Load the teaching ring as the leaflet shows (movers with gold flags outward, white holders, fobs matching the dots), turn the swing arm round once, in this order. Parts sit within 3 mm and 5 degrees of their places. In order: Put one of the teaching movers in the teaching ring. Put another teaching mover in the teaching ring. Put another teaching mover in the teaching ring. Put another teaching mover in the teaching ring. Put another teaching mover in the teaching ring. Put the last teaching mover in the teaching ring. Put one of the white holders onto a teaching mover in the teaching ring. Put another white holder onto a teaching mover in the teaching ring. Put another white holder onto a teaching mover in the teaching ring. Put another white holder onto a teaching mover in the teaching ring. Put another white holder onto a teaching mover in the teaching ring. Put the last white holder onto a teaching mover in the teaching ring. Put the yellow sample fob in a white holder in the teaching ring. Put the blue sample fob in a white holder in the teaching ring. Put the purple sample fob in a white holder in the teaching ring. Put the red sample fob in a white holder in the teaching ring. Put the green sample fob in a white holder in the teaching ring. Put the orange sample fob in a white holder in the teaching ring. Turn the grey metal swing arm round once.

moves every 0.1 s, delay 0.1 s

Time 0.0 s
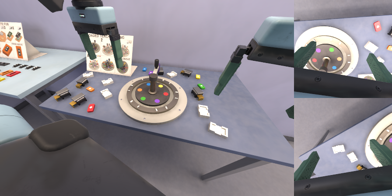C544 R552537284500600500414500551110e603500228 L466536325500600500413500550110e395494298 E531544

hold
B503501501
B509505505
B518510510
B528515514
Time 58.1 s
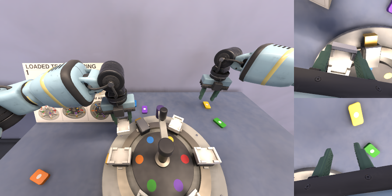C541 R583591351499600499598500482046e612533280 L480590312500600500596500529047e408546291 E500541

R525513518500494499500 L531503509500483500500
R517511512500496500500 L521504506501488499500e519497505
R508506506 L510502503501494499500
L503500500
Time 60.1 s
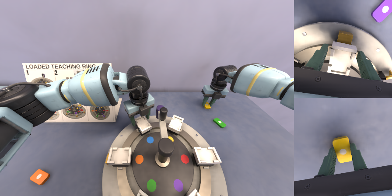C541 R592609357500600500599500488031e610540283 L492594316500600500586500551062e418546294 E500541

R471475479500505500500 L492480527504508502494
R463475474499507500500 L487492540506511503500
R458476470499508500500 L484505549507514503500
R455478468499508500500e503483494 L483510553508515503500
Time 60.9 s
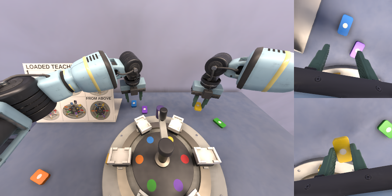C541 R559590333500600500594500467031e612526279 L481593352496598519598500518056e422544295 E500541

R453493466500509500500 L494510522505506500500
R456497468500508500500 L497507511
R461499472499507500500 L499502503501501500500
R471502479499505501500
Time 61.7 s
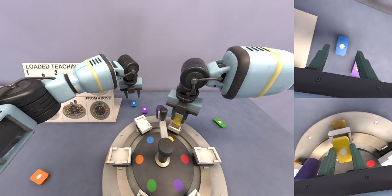C541 R532588313501600500587500451031e602522284 L479597360498597524599500510056e422545295 E500541

hold
R500503500 L500516500500501500500
R500507501501500500500 L500531501
R500509501 L500533501500501500500
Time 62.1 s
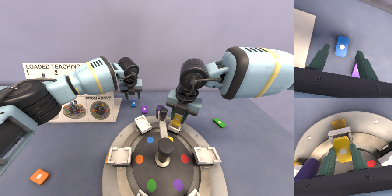C541 R532590314501600501587500451031e602523284 L479603360498597524600500509056e422549295 E500541

R500509500 L500524500
R500507499 L500516499
R500505500500500500515 L500510500500500500466
hold
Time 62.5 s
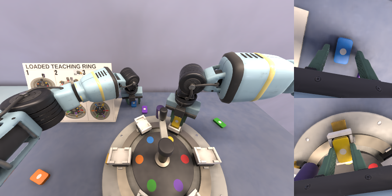C541 R532593314500600501587500451035e602524285 L479611360498597524600500509052e423553295 E500541

hold
hold
hold
L500500500
L500499499
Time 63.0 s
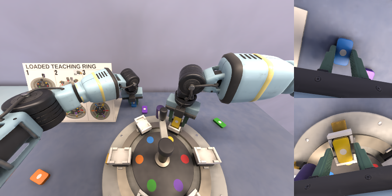C541 R532593314501600501587500451046e602525285 L479612360498597524600500509031e423553295 E500541

L501491497500503500500
L502483493500507500500
L503480484500515500500
R500499500 L504482475499524500500
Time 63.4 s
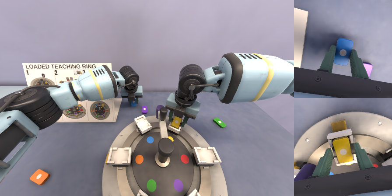C541 R532593314500600501587500451046e602524285 L480606356501597525600500496031e419550294 E500541

R500492504500499500500 L504482470499530500500
R499485511500498500500 L504483467500532500500
R497486524500494500500e490495504 L504484466500533500500
R495491536500491500510e481497509 L503485466499534500500
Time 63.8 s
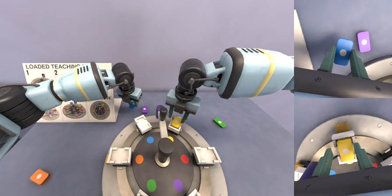C541 R532588319500600501589500455046e600523285 L482598342512597522587500451031e408548291 E500541

R491496545500488500500 L500485467499535500500
R485500548500486500500 L498484468499534500500
R475503544500485500500 L495483469499534500500e482492492
R467506538500484500500 L493484469499534500500e482492491
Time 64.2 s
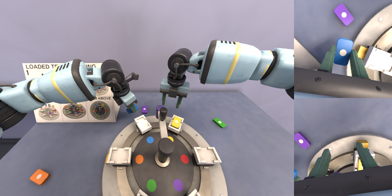C541 R525588339500600500596500473056e586526292 L481591328521597513551500414031e400545288 E500541

R458509529500484500500 L489489470499535500500
R453512519501486500500 L486494471499535500500
R454514511501488500500 L483497472499535500500
R460513506501489500500 L481496473500535500500
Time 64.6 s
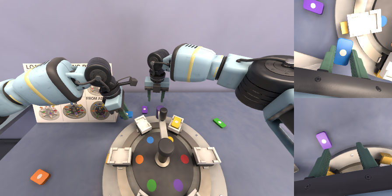C541 R506593348500600499600500495056e563532296 L475588315524597500500500400031e392545283 E500541

R469512503501492500500 L478496474500536500500
R478510502501495501500 L476495475499536500500
R489505501 L474495476499535500500
R497501500500499500500 L472496478500535500500e484498487
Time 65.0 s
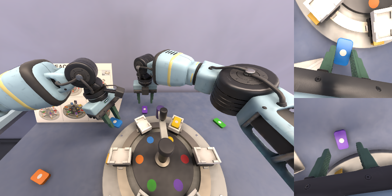C541 R496597349500600500600500503056e553536296 L465586304521597488449500414031e384546278 E500541

L472499480500532501500e486498488
L475500482500528501500e486500488
L481501487499522500500
L486502492499516500500
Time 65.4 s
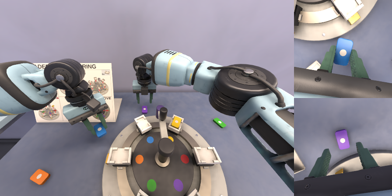C541 R496596349500600500600500504056e552536296 L455585297515597481420500440031e379546273 E500541

L493502496500508501500
hold
L500500500500500500500
R500501500
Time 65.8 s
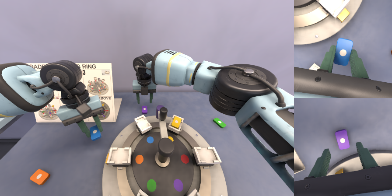C541 R496596349500600500600500504056e552536296 L452586295512597479414500449031e378546272 E500541

hold
hold
R499517499
R499533499
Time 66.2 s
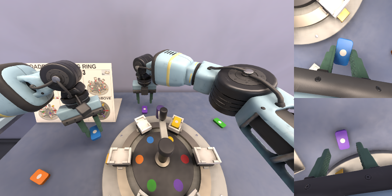C541 R496599349500600500600500504056e552537297 L452586295512597479414500449031e378546272 E500541

R499533499
R500523500
R500515500
R500510500500501500467
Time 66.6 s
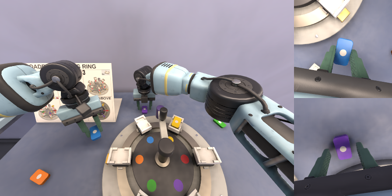C541 R496610348500600500600500504056e552543297 L452586295512597479414500449031e378546271 E500541

R500505500
hold
hold
hold
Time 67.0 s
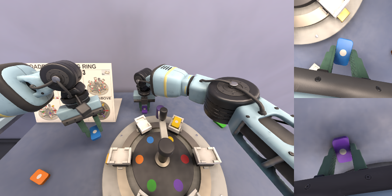C541 R496611348500600500600500503031e551544297 L452586295512597479414500449031e378546271 E500541

hold
R500498500
R503490498500499500500
R506479496 L501499500
R514469491500498500500 L508497502
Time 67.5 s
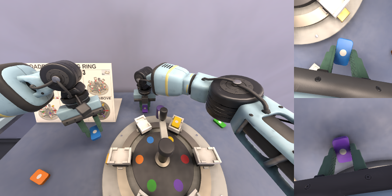C541 R497607348500600500600500504031e554541297 L452585295512597479414500449031e378546272 E500541

R521461486500497500500 L516494506
R527456482500496500500 L527493510
R529452480499496500500e539467492 L535493513
R530451480499495500500e537467489 L540496515
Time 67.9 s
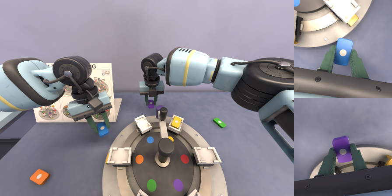C541 R506591342500600501600500509031e566532296 L461583298512597479414500449031e383545277 E500541

R531452479499495500500 L543499516
R534460476499495500500 L545503517
R539472473499494500500 L545506517e540498519
R545488469499493500500 L541509515
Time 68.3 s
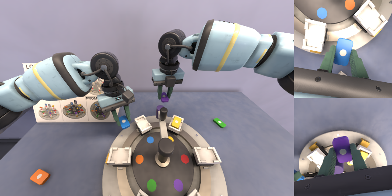C541 R520572332500600501599500516031e583520291 L480583306512597479414499449031e400545288 E500541

R549502467499493499500 L536510513
R550509466499493499500 L527511510
R550510466500493500500 L518509507
R550510465500492500500e550510464 L508505503
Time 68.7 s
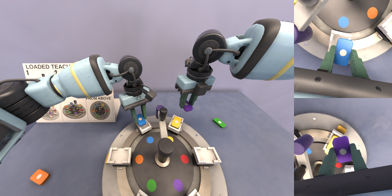C541 R544573316500600501596500528031e612521277 L494588311512597479414500449031e417546294 E500541

R550509465499492500500e545510461 L502501501
R550509465499493500500e542515458
R550510466499493499500e540517454
R550510466499492499500e537520450
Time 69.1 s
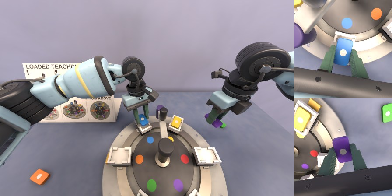C541 R566577301500600501592500538031e631527259 L495588312512597479414500449031e417546294 E500541

R549510466499492500500e532523447
R545509469500493500500e526520446
R540508473500494499500
R531506479499496499500
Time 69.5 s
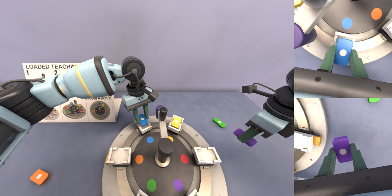C541 R586581288500600501588500548031e643536236 L495588312512597479414500449031e417546294 E500541

R521505485499497500500
R511503493
hold
R500500500
